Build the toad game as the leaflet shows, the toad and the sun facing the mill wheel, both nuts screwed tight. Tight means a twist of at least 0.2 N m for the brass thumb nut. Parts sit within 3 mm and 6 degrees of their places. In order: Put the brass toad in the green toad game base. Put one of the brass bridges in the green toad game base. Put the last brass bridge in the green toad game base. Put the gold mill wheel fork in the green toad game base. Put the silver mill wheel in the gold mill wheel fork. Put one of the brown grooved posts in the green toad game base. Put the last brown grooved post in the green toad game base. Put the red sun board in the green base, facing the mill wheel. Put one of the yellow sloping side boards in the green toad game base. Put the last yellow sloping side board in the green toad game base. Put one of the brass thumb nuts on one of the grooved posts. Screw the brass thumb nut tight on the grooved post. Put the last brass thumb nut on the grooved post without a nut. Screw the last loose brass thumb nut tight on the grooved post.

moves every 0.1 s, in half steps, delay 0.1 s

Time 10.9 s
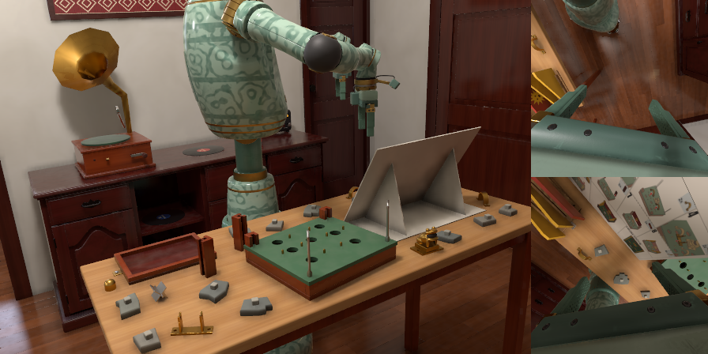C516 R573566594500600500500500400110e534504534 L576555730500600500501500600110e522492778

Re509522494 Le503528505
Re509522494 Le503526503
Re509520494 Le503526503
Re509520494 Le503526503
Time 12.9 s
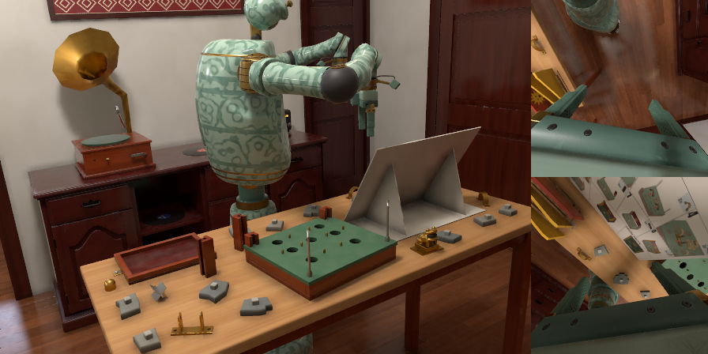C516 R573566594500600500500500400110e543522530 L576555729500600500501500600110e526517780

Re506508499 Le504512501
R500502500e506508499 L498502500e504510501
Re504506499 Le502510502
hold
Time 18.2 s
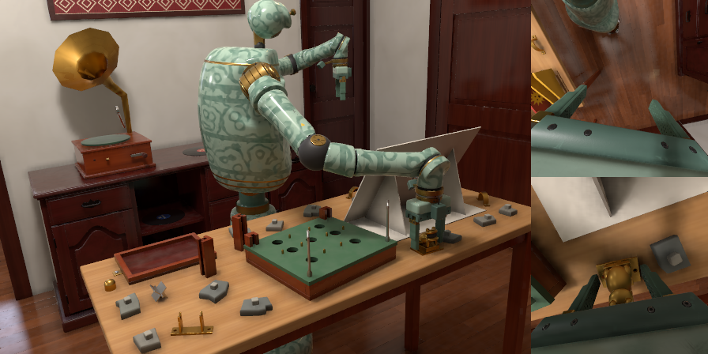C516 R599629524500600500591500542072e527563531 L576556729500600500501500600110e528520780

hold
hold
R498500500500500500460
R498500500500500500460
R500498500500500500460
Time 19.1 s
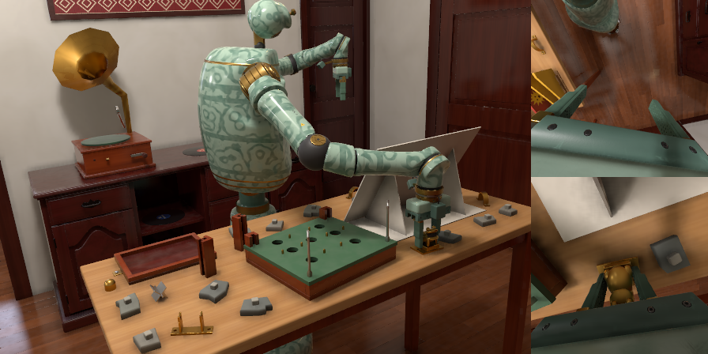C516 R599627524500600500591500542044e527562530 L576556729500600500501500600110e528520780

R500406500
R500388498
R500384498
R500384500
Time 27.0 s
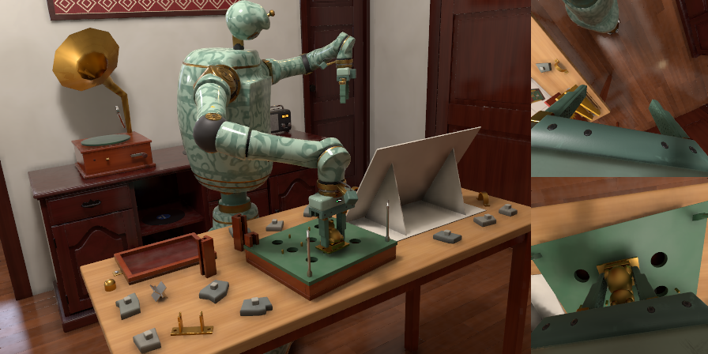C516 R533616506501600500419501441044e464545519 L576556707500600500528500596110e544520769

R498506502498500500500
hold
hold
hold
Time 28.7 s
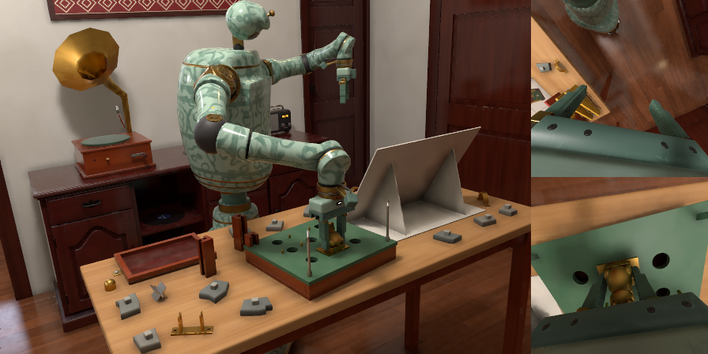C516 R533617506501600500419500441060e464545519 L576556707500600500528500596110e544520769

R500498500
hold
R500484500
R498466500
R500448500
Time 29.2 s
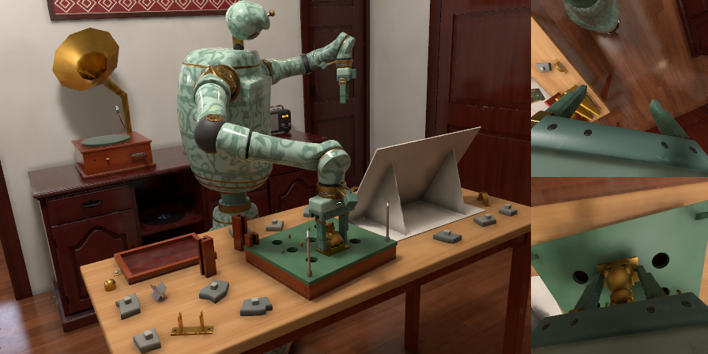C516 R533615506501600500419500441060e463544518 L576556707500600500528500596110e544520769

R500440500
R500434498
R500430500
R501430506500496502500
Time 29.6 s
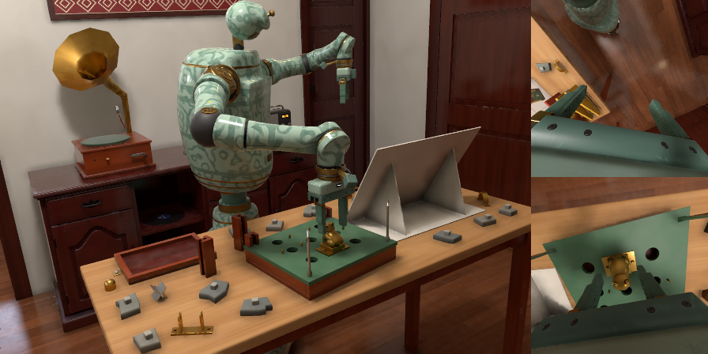C516 R533600506501600500419501441060e462539517 L576556707500600500528500596110e544520769

R504436518500494502482
R511458541500488500500
R519486565500478500500
R526508586500472500500
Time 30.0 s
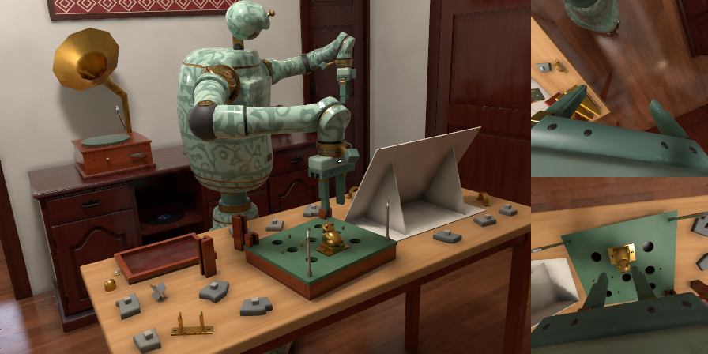C516 R535592512501600499423500436042e463537517 L576556707500600500528500596110e544520769

R530516598500468500500
R532518604500466502500
R532516606500466502500
R532516606502466500500
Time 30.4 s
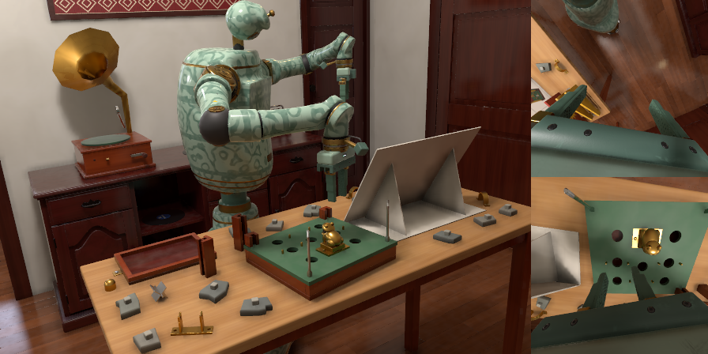C516 R542595533500600499441499420042e472543519 L576556707500600500528500596110e544520769

R532518606502466500500
R530518604500466500500
R530518606500466500500
R530516606502468500500
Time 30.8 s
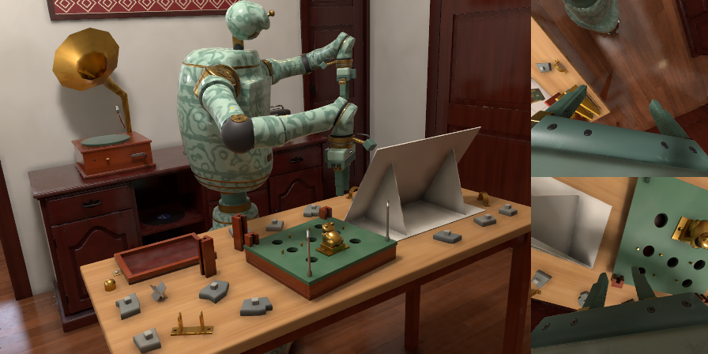C516 R548599555500600499462499407042e485549525 L576556707500600500528500596110e544520769

R532516604502468500500
R532518604500466500500e567534550
R530518604500466500500e566534557
R530516606502466498500e563530562
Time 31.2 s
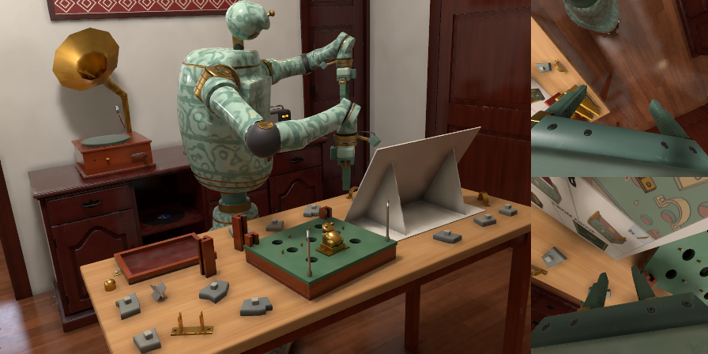C516 R555603576499600499486499401042e500556535 L576556707500600500528500596110e544520769

R532516604502466498500e560526566
R530516604500466500500e560524573
R530516606500468500500
R530516606502466498500
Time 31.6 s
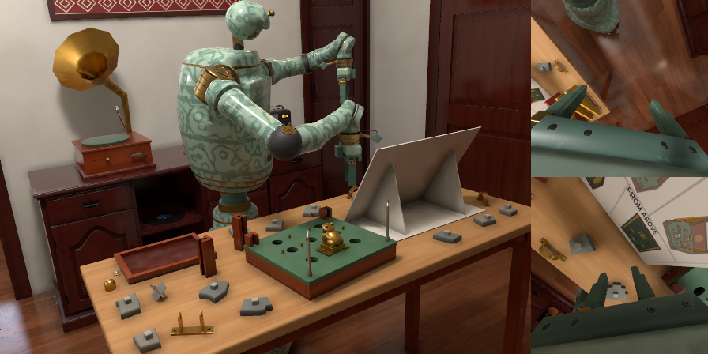C516 R562607598499600499511500401042e513561550 L576556707500600500528500596110e544520769

R532516604502466498500
R529518602500466500500
R530518604500468500500e535516599
R528518596502470498500
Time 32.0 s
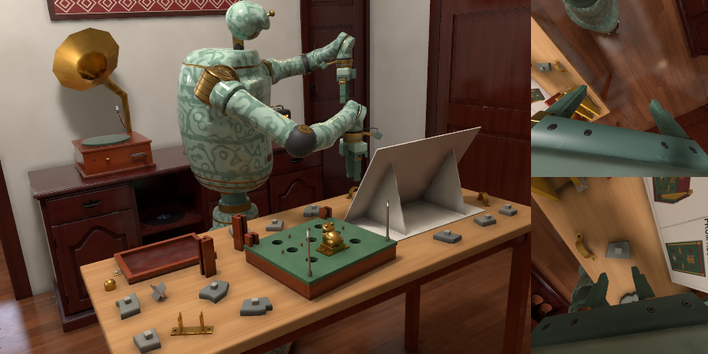C516 R570611623499600499537500407042e522563570 L576556707500600500528500596110e544520769

R524518587502472498500
R518522560502480498500
R509532533502488498500
R503528512
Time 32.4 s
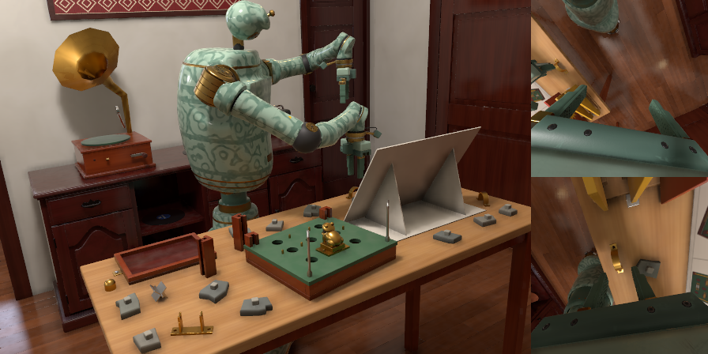C516 R574616637500600500551500414042e525565584 L576556707500600500528500596110e544520769

R500514502
hold
hold
hold
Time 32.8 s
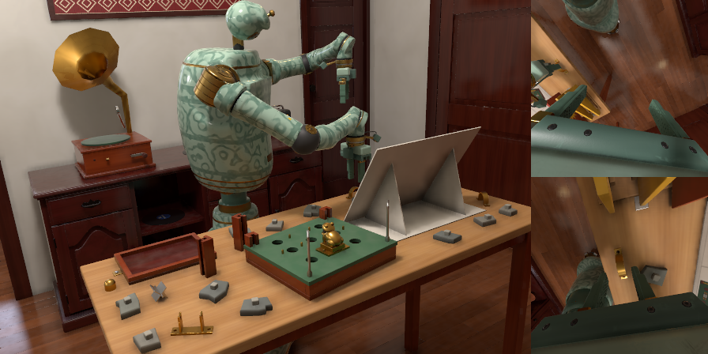C516 R574618637501600500551500414042e524566584 L576556707500600500528500596110e544520769

hold
hold
R500500498
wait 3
R497514497
R495528495
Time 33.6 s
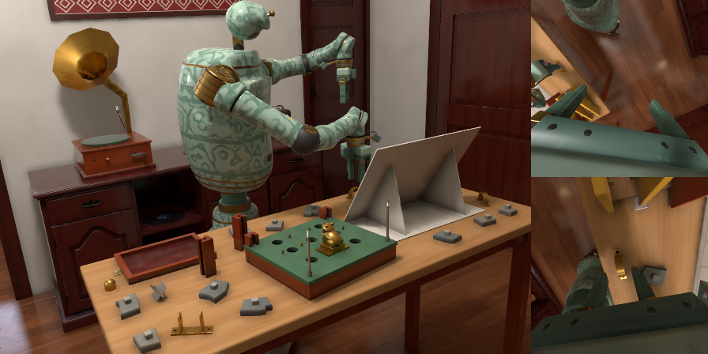C516 R574619636501600500551500414042e524567584 L576556707500600500528500596110e544520769

R495534495
R495532497500500500500
R496526499
R498520498
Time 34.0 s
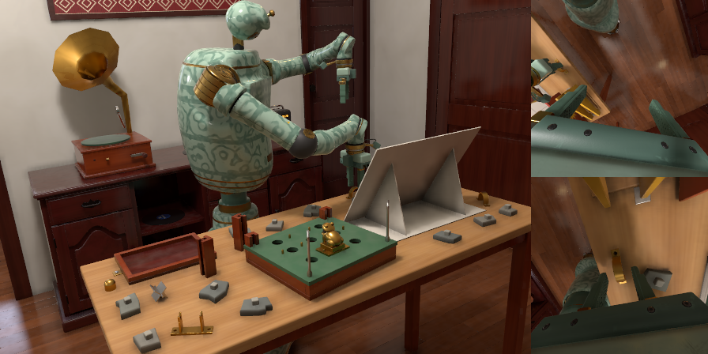C516 R573626636500600500551500414042e522570584 L576556707500600500528500596110e544520769

R500510500
R500504500
hold
hold
hold
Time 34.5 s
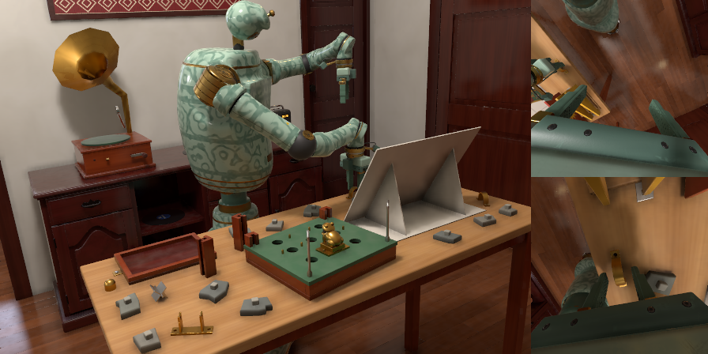C516 R573628636500600500551500414042e522570585 L576556707500600500528500596110e544520769

R500498500500500500460
R500498500500500500460
R498498500500500500470
hold
R498488500
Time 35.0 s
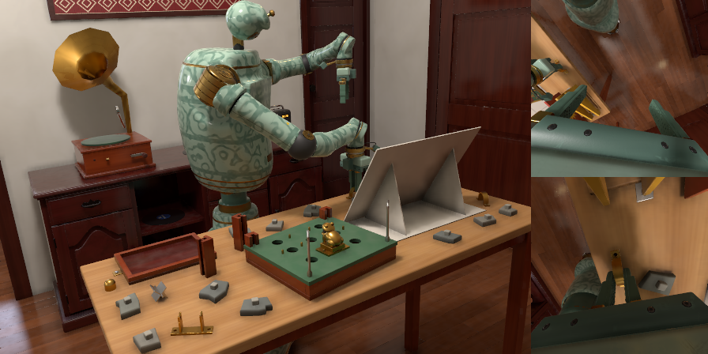C516 R573628636500600500551500414015e522570585 L576556707500600500528500596110e544520769

R500470500
R498452492
R492444481
R482438465
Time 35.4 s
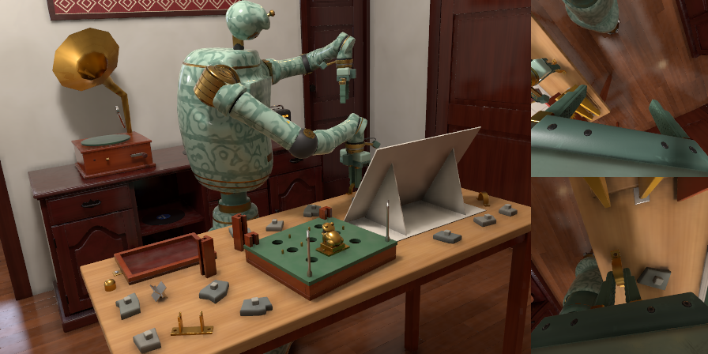C516 R572621635501600500551500414015e523567581 L576556707500600500528500596110e544520769

R474432450
R470430439
R469430435
R471432437
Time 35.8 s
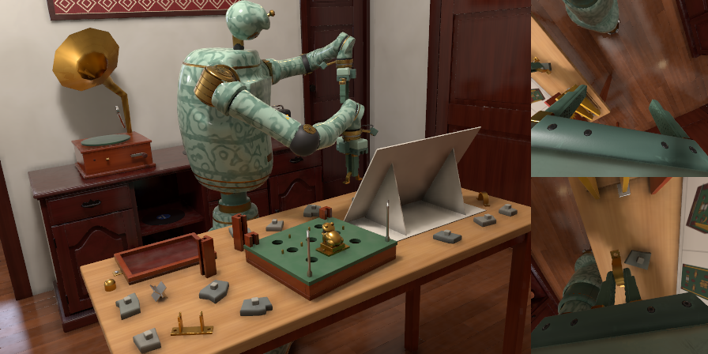C516 R567607624501600500551500414015e522561566 L576556707500600500528500596110e544520769

R472436441e492458438
R474444450e490464449
R479458464
R488474476
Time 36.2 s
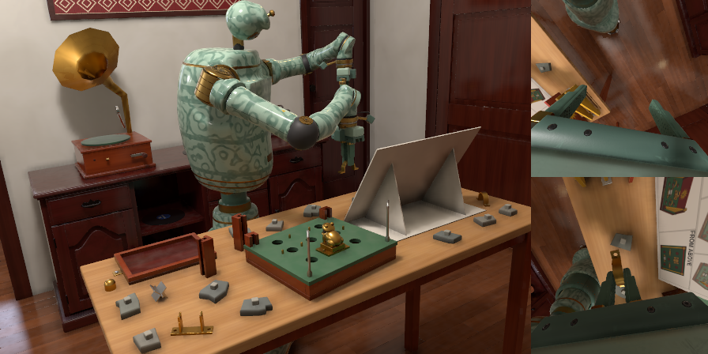C516 R561594612501600500551500414015e520554555 L576556707500600500528500596110e544520769

R495488489
hold
hold
B500500498
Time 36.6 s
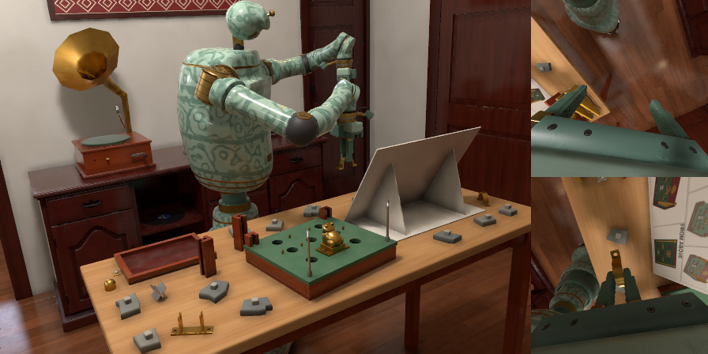C516 R561592611500600500551500414015e520552553 L576556707500600500528500596110e544520769

R498498500 B501502492
B503504482
B505506473
B507508463
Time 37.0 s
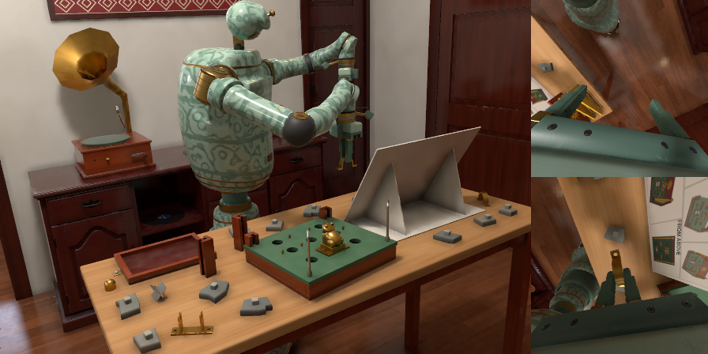C516 R560592607500600500547500412015e517552552 L580556703500600500532500595110e550520766

B508510455
B509511446
B511513439
B512514433
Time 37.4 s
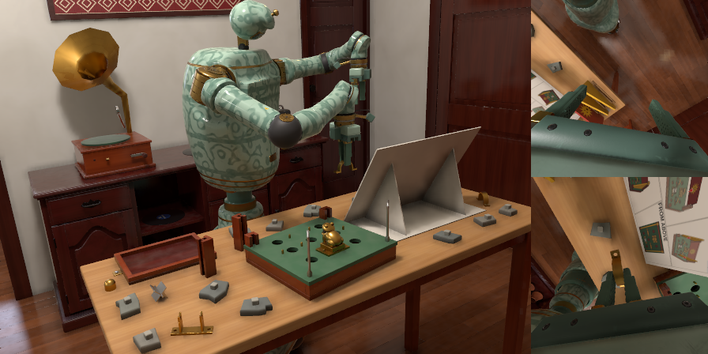C516 R556592596500600500533500406015e505552548 L590556687500600500546500589110e571520755

B513515428
B514516423
B514517419
B515518416
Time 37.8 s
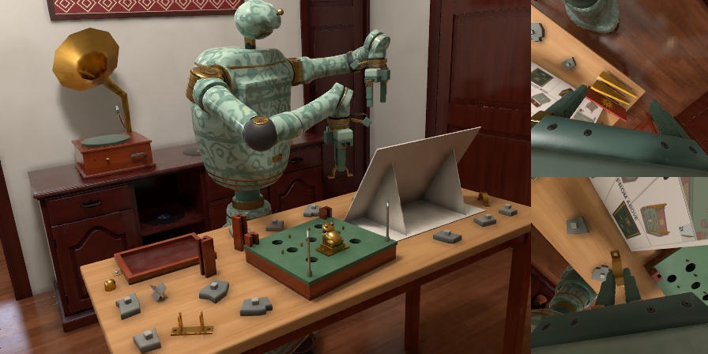C516 R547592579500600500508500400015e488552545 L603556659500600500567500574110e597520732

B515518416
B515517417
B515517417
B515517418
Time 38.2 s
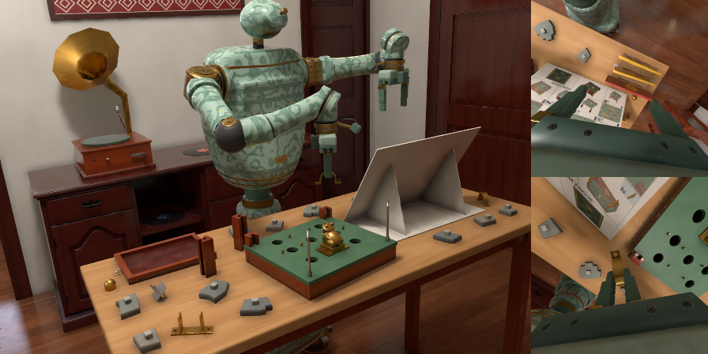C516 R536592567500600500487500401015e468552547 L607556633500600500581500558110e620520702

B514516422
B513515427
B512514433
B511513439
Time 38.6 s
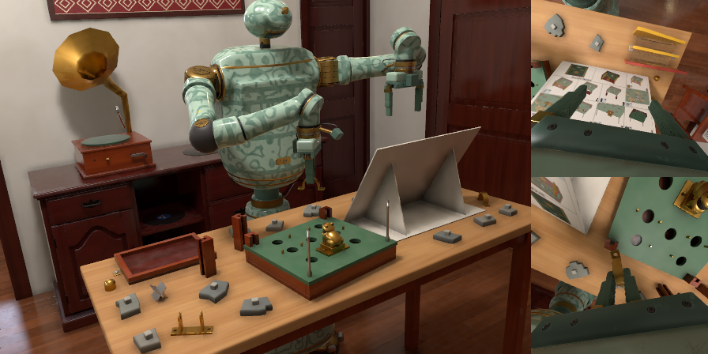C516 R520592556500600500464500407015e452552552 L606556603500600500593500537110e634520671

B510512447
B508510455
B506508463
B505506472
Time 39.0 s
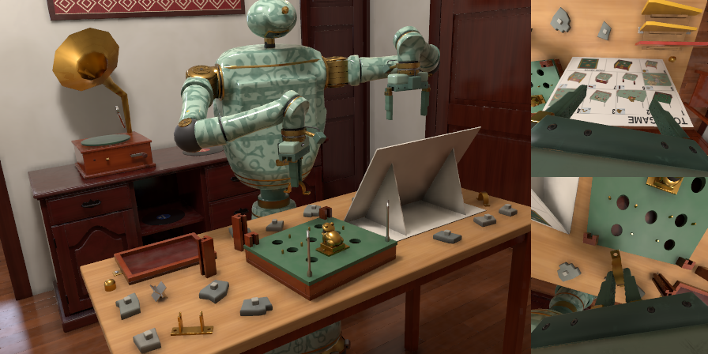C516 R512592553500600500452500412015e442552557 L602556588500600500597500525110e639520650

B503504481
hold
hold
hold
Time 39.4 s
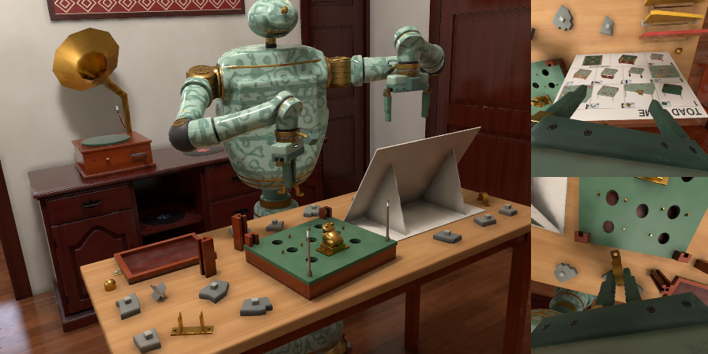C516 R510592552500600500450500413015e440552559 L601556586500600500597500523110e639520645

hold
hold
R498504484500488500500
R496508466500474500500
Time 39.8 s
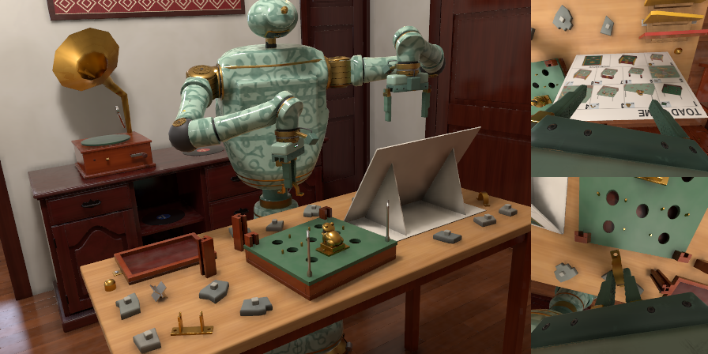C516 R510592551500600500453500412015e440553559 L601556586500600500597500523110e639520645

R496514448500458500500
R497518433498448500500
R495522425498442500500e524532515
R494520421498440500500e530532516
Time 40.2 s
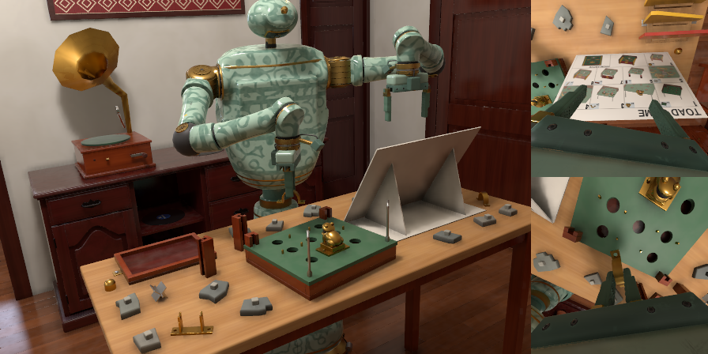C516 R509596538500600501487501401015e443558561 L601556586500600500597500523110e639520645

R495522423498440500500
R494522421498440498500
R494522421498440498500
R495522425498440500500
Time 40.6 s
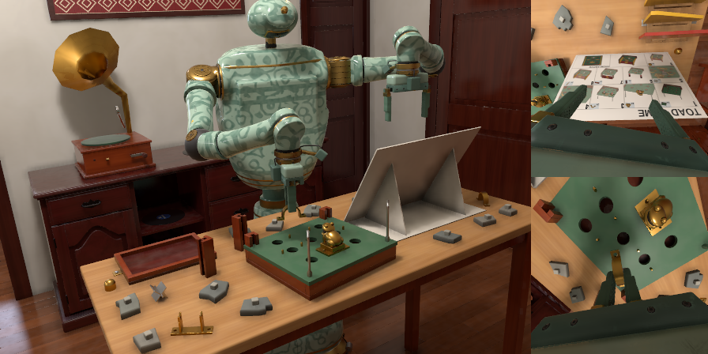C516 R508601521500600502530502405015e452561563 L601556586500600500597500523110e639520645

R498520435496448501500
R498520447496458499500
R498526466496474499500
R498532484498488498500
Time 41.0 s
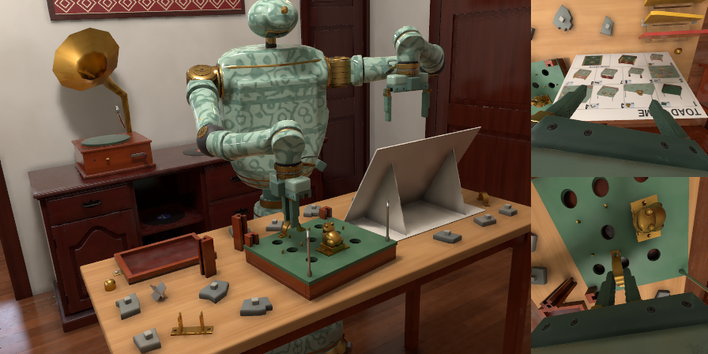C516 R508606510500600501558501418015e459558563 L601556586500600500597500523110e639520645

R499522494498496500500
R500508498498498500500
hold
hold
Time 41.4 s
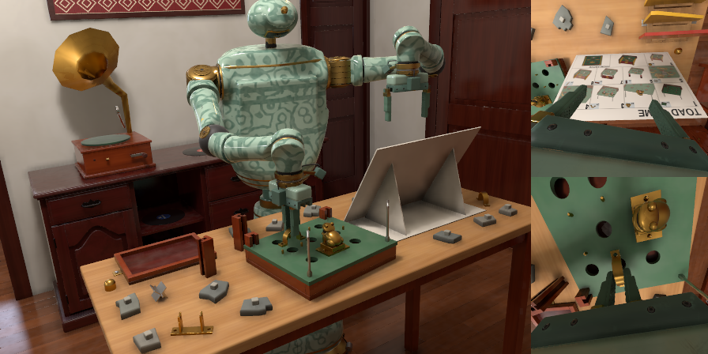C516 R508609509500600500559500420015e460558563 L601556586500600500597500523110e639520645

hold
R500500502
R500506502500500498500
R500510502
R498510500502500498500
R500510500
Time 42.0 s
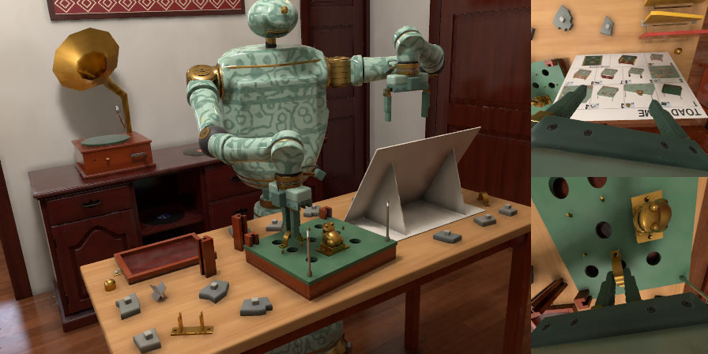C516 R508611509501600500560500420015e459559563 L601556586500600500597500523110e639520645

R500510500
R500510500
R500508500
R500508500
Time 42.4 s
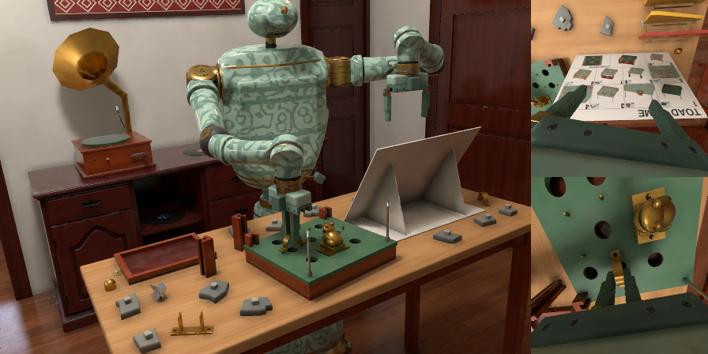C516 R508613509501600501559500420015e460560564 L601556586500600500597500523110e639520645

R500508502
R500508502498500498500
R500504500
R500504500
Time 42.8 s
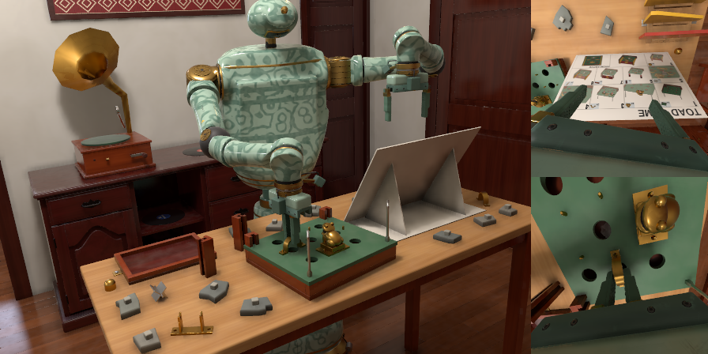C516 R508615509501600500559499420015e460560564 L601556586500600500597500523110e639520645

hold
R500500500500500500500
hold
hold
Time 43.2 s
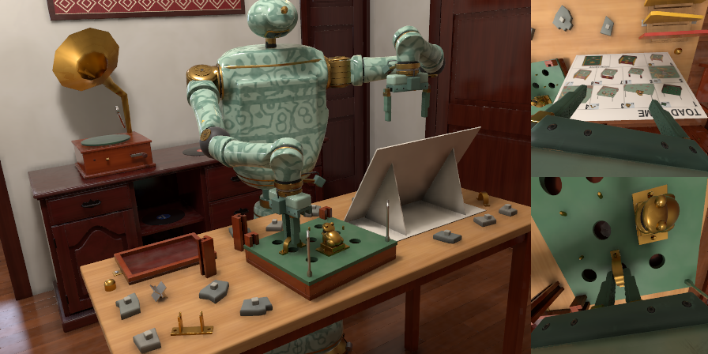C516 R508615509501600500559499419015e460560564 L601556586500600500597500523110e639520645

hold
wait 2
R500500500500500500518
hold
hold
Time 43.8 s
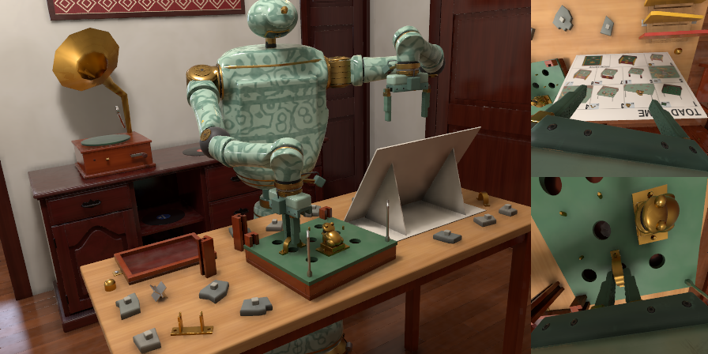C516 R508615509501600500559499419033e460560564 L601556586500600500597500523110e639520645

hold
hold
R498486500 L502486502500502500500
R498464500 L505466503500504500462
R493448504 L518464506500514500500
